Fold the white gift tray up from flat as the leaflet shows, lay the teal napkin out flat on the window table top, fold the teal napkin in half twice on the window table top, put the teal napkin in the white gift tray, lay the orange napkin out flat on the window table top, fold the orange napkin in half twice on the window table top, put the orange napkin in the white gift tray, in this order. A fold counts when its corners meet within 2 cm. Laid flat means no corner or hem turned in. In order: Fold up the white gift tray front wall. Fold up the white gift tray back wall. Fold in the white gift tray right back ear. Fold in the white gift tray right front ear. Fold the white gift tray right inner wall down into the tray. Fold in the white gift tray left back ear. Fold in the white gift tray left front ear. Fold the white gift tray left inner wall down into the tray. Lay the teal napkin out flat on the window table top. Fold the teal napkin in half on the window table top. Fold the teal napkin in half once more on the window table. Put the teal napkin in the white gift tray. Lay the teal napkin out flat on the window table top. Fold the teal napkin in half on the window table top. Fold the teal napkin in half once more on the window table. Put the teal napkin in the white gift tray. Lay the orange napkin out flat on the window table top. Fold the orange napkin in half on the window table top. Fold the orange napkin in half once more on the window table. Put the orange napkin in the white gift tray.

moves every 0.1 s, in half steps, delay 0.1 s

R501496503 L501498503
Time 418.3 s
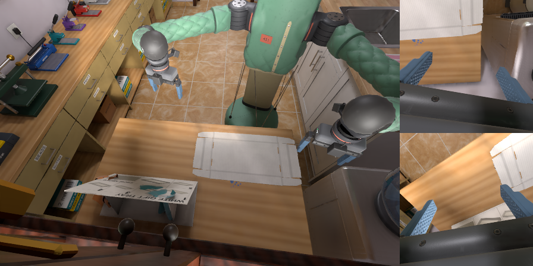C557 R457637393501600500591499459110e420634502 L586636316501600499591499459110e693632362

R501496503 B501497501
B502491505
B504482510
L498496504 B507473514
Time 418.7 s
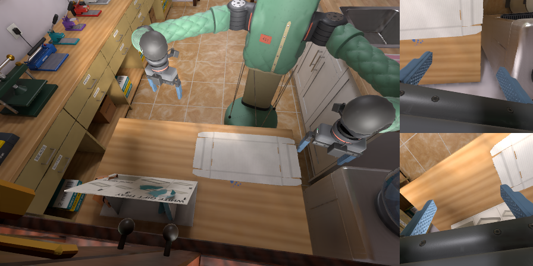C557 R457636392501600500592500460110e419634501 L586636316501600500592499460110e692632363

B509464518
R495500502 B510457522
B512451526
B514445529
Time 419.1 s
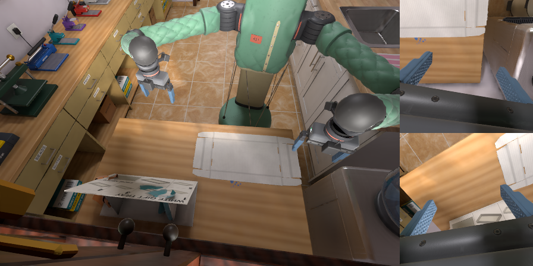C557 R448637386501600500594499466110e406634494 L582636318501600500594499466110e686632370

B515442530
B516441531
B517438533
B516439532
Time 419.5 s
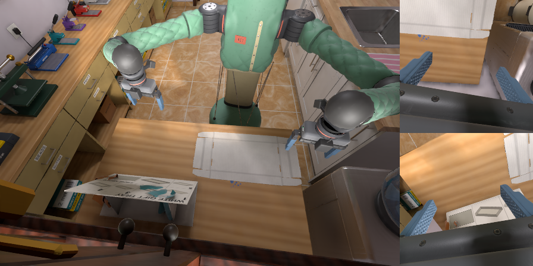C557 R438637376501600500597499474110e386634479 L577636320501600500597499474110e676632381

B515442530
B514446529
B512452525
L508498501 B510457522
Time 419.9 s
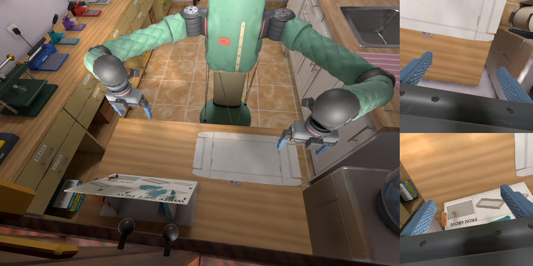C557 R427637365501600501599499483110e367634463 L571636322501600500599499483110e665632392

B508465518
B507473515
B505482510
B502492504
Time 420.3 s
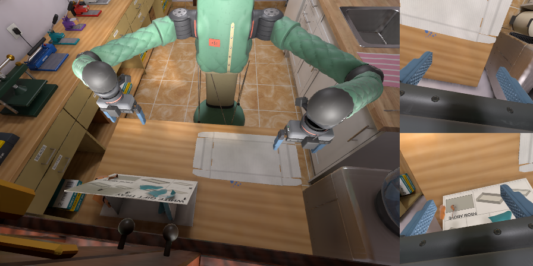C557 R422637358501600501599499488110e356634451 L568636322501600500599499488110e657632398

hold
hold
R521508502e506494490 L499508513500508500500e496494498
R537522500e509482489 L494520519500518500500e509484506
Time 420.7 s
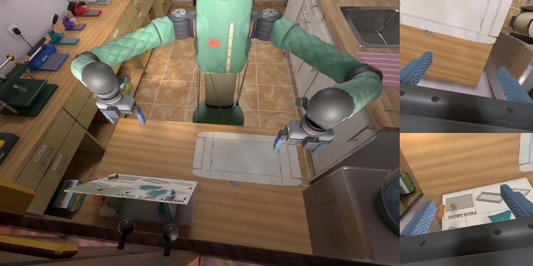C557 R423637358501600500599499489110e354634450 L568636323501600500599499488110e656632399

R558534500e513466484 L497532529500526500500e522476515
R575538500e519450480 L501540535500532500500e529472520
R584540500e524448473 L502542538500534500500e528470522
R584536500e530470463 L500540537499536502500e520472519
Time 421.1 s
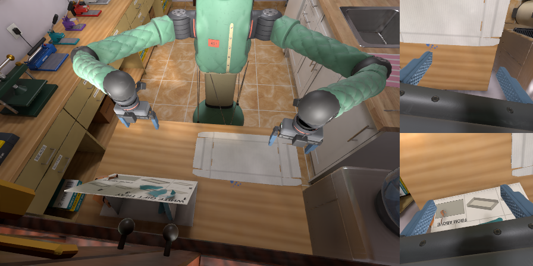C557 R436645357500600501599500489110e355626449 L567645329502600499595498468110e662627403

R582540499 L499542539499536502500
R581544498 L498542538502534501500
R581544498 L496540537502534501500e507522503
R582544501 L496542537500536500500
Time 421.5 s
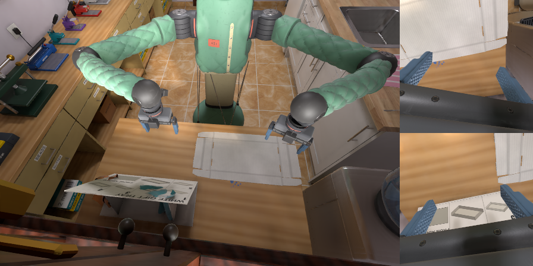C557 R453654356500600501599500488110e362623442 L567654336501600499583499444110e668624408

R584542501 L499540540500536500500
R582540501 L499542540500534500500
R581540498 L497540540500534500500
R579542495 L497544540500536500500
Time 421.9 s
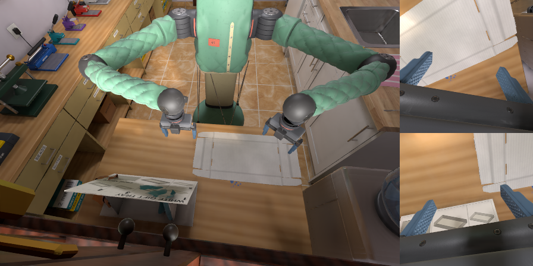C557 R471664356500600501599500488110e370627432 L567664344501600499566499425110e672629411

R577542497 L498544538500536500500
R579544502e555522455 L497544540500534500500e509520506
R582546505 L495544543500536500500
R580542504 L494540541500536500500
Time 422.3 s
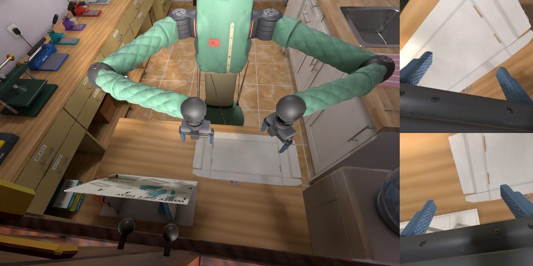C557 R489674355500600501599500488110e380631423 L566674353500600499543499410110e676633414

R578540504 L495540539500534500500
R579542502 L494544541500534500500
R577542501 L494544541500536500500
R577542501 L494542541502536501500
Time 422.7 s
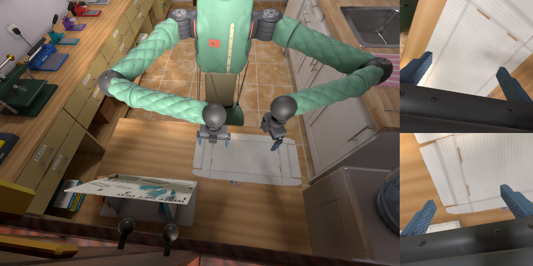C557 R506684355500600501599500488110e392635414 L566684361500600498518498402110e679637416

R575540500498500499500 L493540538500532500500e503516503
R569536500 L494534532500528500500
R558528502 L495526528500524500500
R541520499 L495520522500518500500
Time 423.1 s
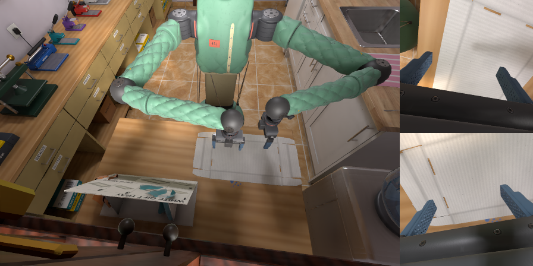C557 R522692355500600500599500488110e405640407 L565692368500600499495499400110e680640418

R520508499 L497508514500510500500
R506500502
hold
hold
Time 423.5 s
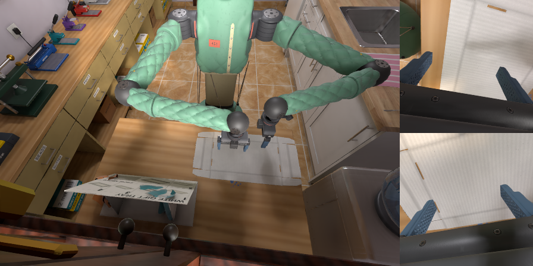C557 R526695354500600500599500488110e410642405 L565695370499600499489499401110e681642419

hold
hold
R497496503 L497496503
L497494503
R497494503 L497494503
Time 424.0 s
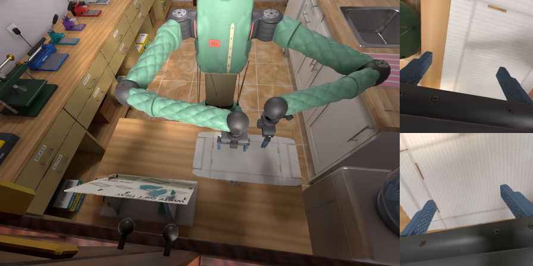C557 R526694354500600500599500489110e410642405 L564695370499600499489499401110e681642419

hold
hold
hold
R497506503 L497504501
R497516503 L498512499
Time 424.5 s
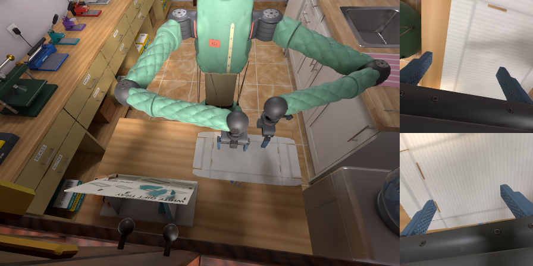C557 R526694354500600500599500489110e410642405 L564694370499600499489499401110e681642419

R497524503 L496522498498500499500
R497530503 L496528498497500501500
R497532503 L497528501
R498532504 L497528501498500499500
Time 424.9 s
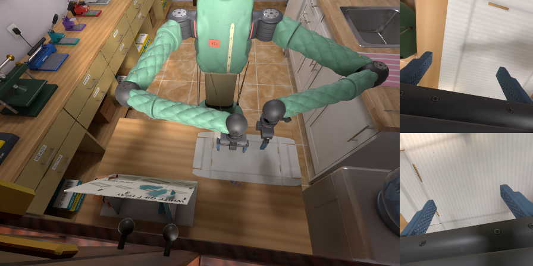C557 R525699355500600500599500488110e409644405 L564699370499600498489498401110e681644419

R498530504 L497528503498500499500
R496534505 L495530502
R497534503 L496528500497500501500
R497532503 L496526498
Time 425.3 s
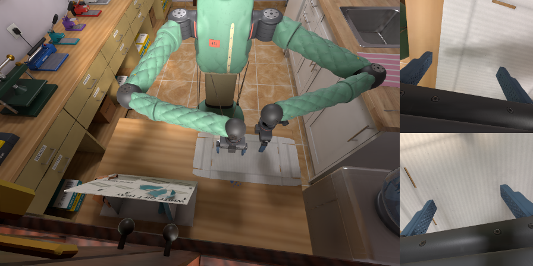C557 R525707355500600500599500488110e409648406 L564706370499600497489497401110e680647419

R497524501 L500522500
R499514502 L499512502e495504496
R499512502 L499504502
hold
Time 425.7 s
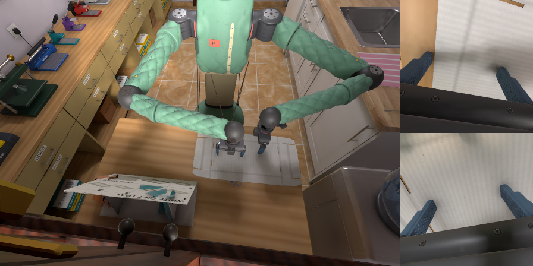C557 R525711355501600500599499488110e409651406 L564711369499600497489497401110e680649419

L499500502
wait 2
R499516502 L499500502
R499518502
hold
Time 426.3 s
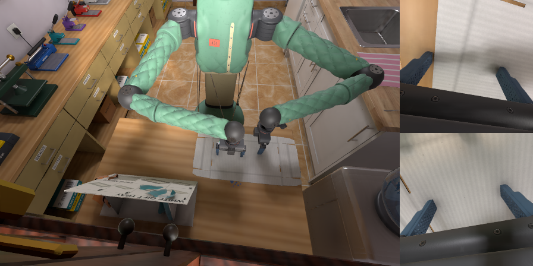C557 R525711355501600500599499488110e409651406 L563711369499600497489497401110e680649419

hold
L499500502498500499497
hold
hold
hold
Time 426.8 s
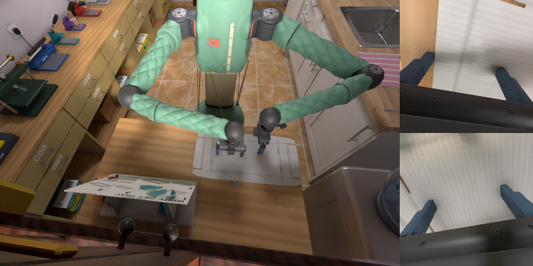C557 R525712355501600500599499488110e409651406 L564711370499600497489497401107e680649419

L499500502500500500497
hold
L500500500498502499497
hold
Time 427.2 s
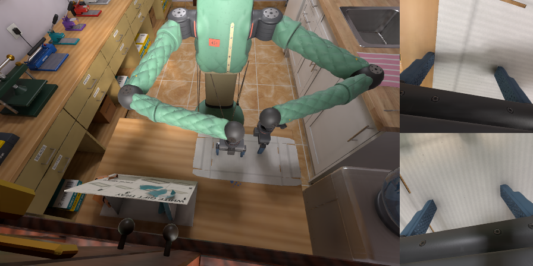C557 R525711355501600500599499488110e409651406 L564711370499600497489497401102e680649419

L498500499497500501497
hold
L499500497498500499497
hold
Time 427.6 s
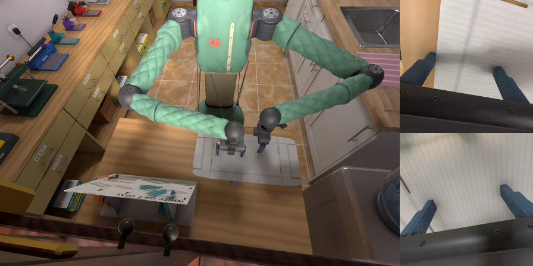C557 R525711355501600500599499488110e409651406 L564711370499600497489497401098e680649419

hold
hold
L499500497497500501500
hold
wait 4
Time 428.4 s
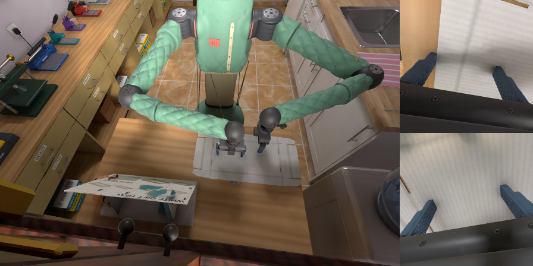C557 R525712355501600500599499488110e410651406 L564711370499600497489497401097e680649419

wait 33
L499496497
L497492497
L497486497498500499497
L497480497498500499508
L497478497
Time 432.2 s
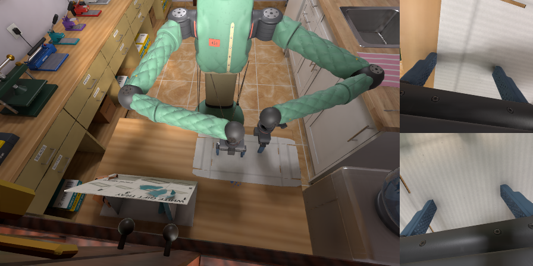C557 R525711355501600500599499488110e409651406 L564710369499600497489497401096e680648419

L498478495500500500497
L499480493
L497480490
L496482488500500500497
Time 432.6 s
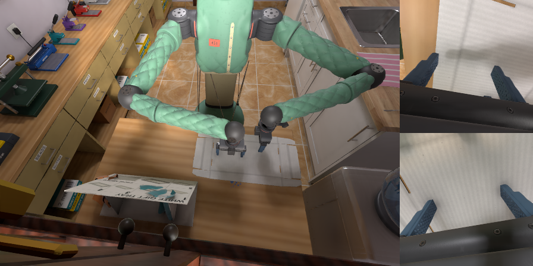C557 R525712355501600500599499488110e409651406 L563706368499600497489497401091e680647418

L496486488
L497490492500500500497
L498492495
L499494497498500499497
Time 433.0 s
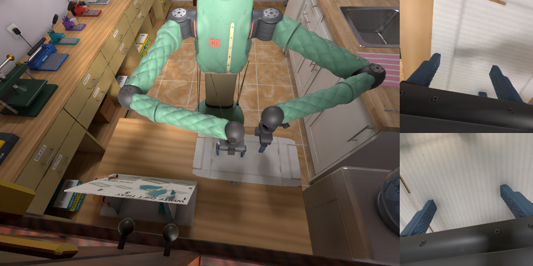C557 R525712355501600500599499488110e409651406 L563704365499600497489497401085e679646417

hold
L497496503500500500497
hold
L497498501500500500497
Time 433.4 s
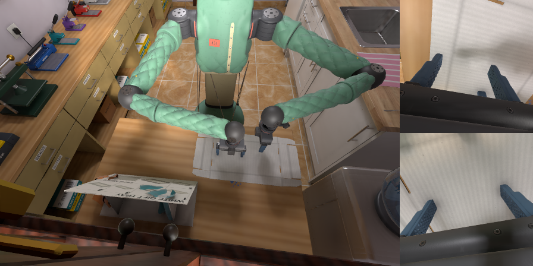C557 R525712355501600500599499488110e409651406 L563703365499600496489496401079e679646417

hold
L499498502500500500497
hold
L499498502500500500497
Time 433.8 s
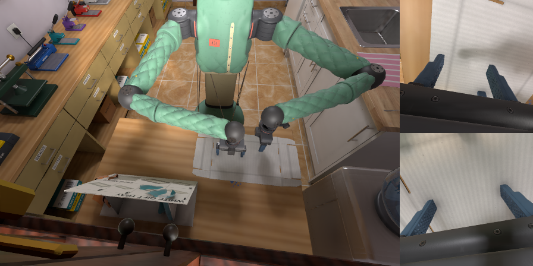C557 R525712355501600500599499488110e409651406 L563703365499600496489496401073e679646417

hold
R498516504 L496498505498500499500
R498510504 L491496511496500500500
R496506505 L485496522491500501504
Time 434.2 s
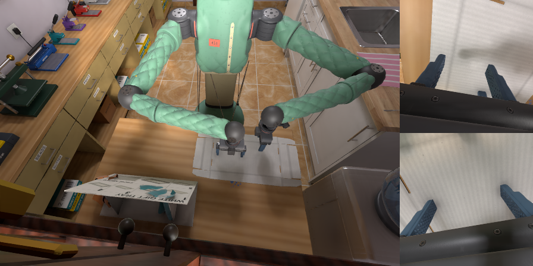C557 R525711355501600500599499488110e409651406 L562703365499600496489496401070e679646417

R491504511 L482496529488500502500
R483504521 L479494537486500503509
R475504529 L479494537484500502500e498498499
R471504534 L478496539485500500505
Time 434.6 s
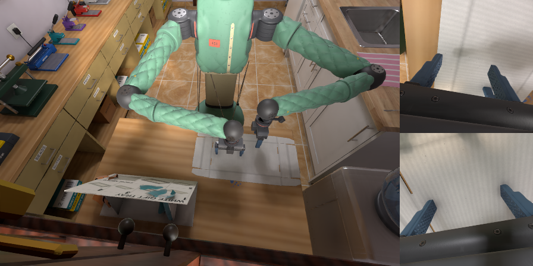C557 R523711357501600500599499488110e408650407 L559703371497599487489487402079e679646418

R469504533 L476496538485500500500
R472506532 L476496538484500502505
R474504533 L479498537486500503500
R473504534e475500514 L478498539486500503505
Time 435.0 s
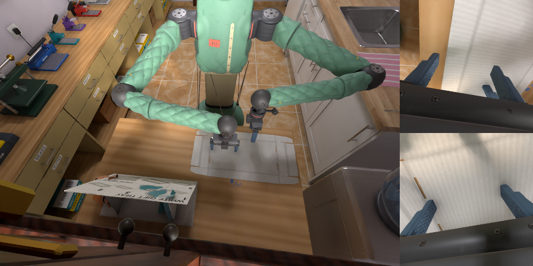C557 R517711363501600500599499488110e401651410 L554703379496597475489475404089e679646417

R472506532 L476496538487500501500
R470504531 L476496538485500500505
R471506529 L474496537485500500500
R470506531 L474496537484500502505
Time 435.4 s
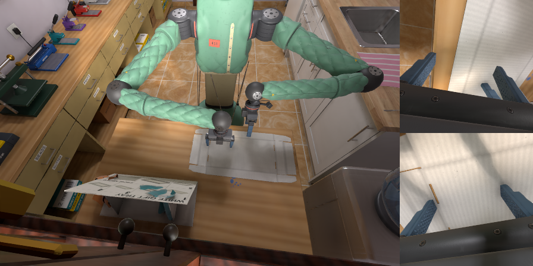C557 R512711369501600500599499489110e395649414 L550702387495593465490464407099e677648416

R470506531 L476494538486500503500
R470506531 L477494536487500501504
R473504530 L476496533487500501500
R474506528 L477496530488500502500
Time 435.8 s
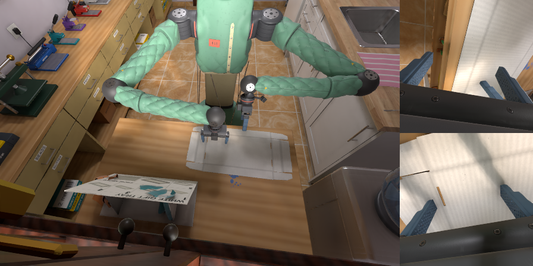C557 R506711375501600500599499489110e388650418 L545702394494589455490455411108e674650413

R480506522 L485498522491500501500
R487506516 L490498515494500500500
R492506510 L494498509
hold
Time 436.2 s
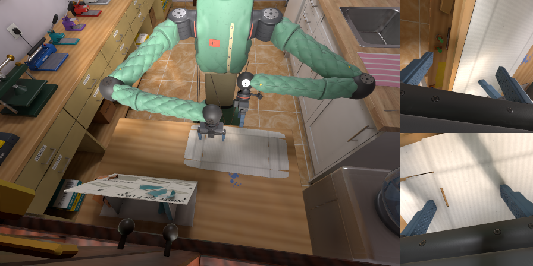C557 R503711379501600500599499489110e384650421 L542702398493586450491449414108e670653410

hold
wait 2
R500488496
R506472485
R522470457
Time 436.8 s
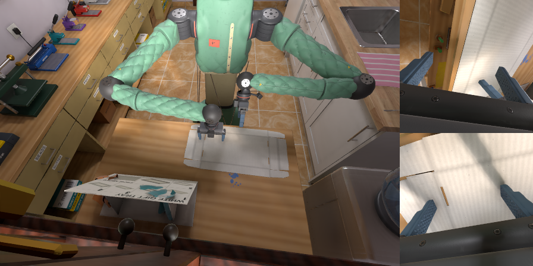C557 R503710378501600500599499488110e384649421 L542702398494586450491449414108e669653410

R533484434
R538494423
R535496424
R535496424
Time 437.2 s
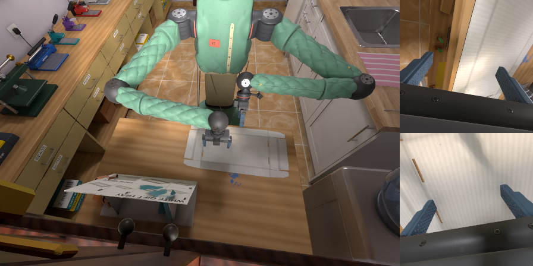C557 R510708364500600501599500488110e393648415 L542702398493586450491450414108e669653410

R537496424
R538498427
R538498427
R537496429
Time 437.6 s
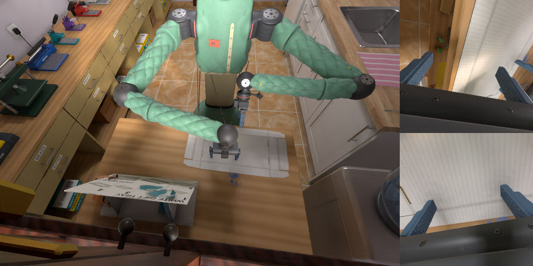C557 R518708347500600501599500488110e405648408 L542702398494586450491449414108e669652410

R537494429
R537494429
R530498437
R520502450
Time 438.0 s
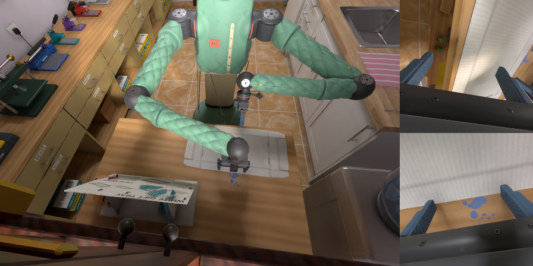C557 R526708332500600501599500488110e419647402 L542702398494586450491449414108e669652409

R512508464
R504510480
R500510494
R499508502
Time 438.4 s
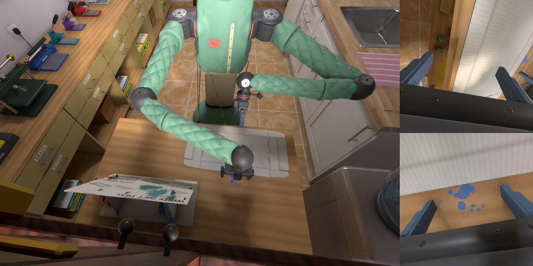C557 R529710325500600501599500488110e426648400 L542702398494586450491449414108e669652409

R500508504
R501504509
R500500515
R499496523
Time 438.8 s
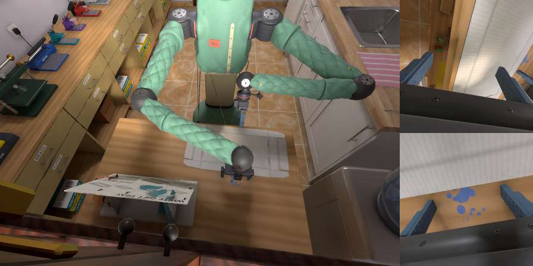C557 R529712326501600500599499488110e426649400 L542702398493586450491449414108e669652409

R501494529
R502494531
R503496529
R503498529
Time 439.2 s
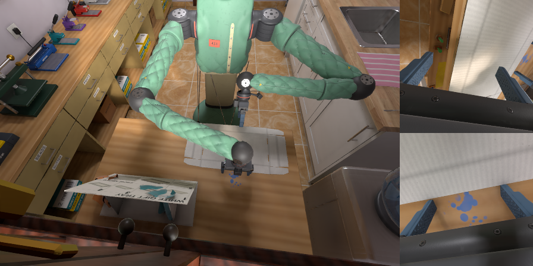C557 R530711331501600500599499488110e424649400 L542702398493586450491449414108e669653409

R503498529
R501498530
R499498530
R498498525
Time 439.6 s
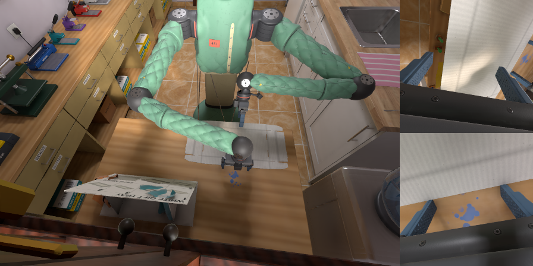C557 R530712337500600500599500488110e421650401 L542702398493586450491449414108e669653409

R499498519
hold
hold
hold
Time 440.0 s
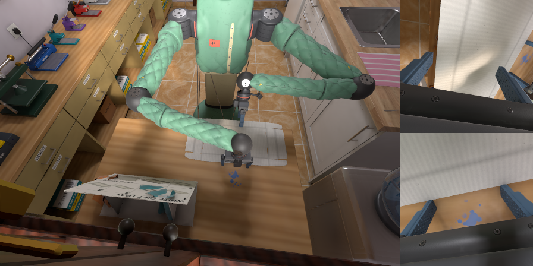C557 R530712340501600500599499489110e420650402 L542702398493586450491449414108e669653409

R495484507
R489474511
R490478509
hold
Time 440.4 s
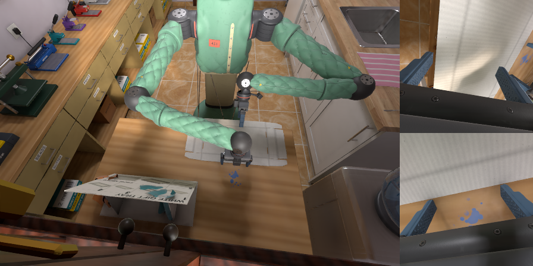C557 R529709341500600500599500489110e418649402 L542702398493586450491449414108e669653409

hold
hold
L497492501
L497484501
L498478499
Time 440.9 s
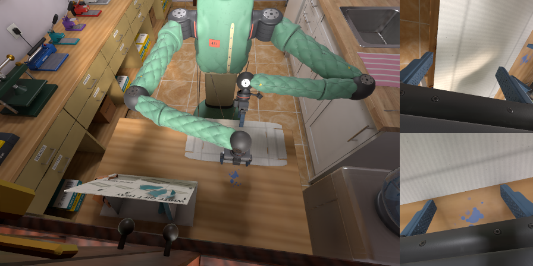C557 R529709341500600500599500489110e418648402 L542701398493586450491450414108e669652409

L497476497
L498474495
L497472492e500482500
L497474490
